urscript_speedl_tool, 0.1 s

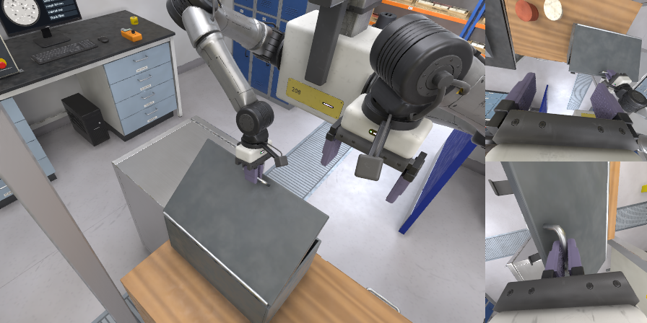R 60 604 553, 4 97 -24, -66 -15 -74, 10. L 192 307 299, 0 100 0, -75 0 66, 94. Base. Camera 1024, 3 70 71, 100 -5 0

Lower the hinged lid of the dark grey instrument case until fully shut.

speedl(in_tool([-0.019, -0.175, 0.153, -0.16, -0.02, 0.04]), a=5) # right
rq_move(234) # right
speedl(in_tool([0.000, 0.000, 0.000, 0.00, 0.00, 0.00]), a=5) # left
rq_move(0) # left
set_base([0.000, 0.000, 0.00])
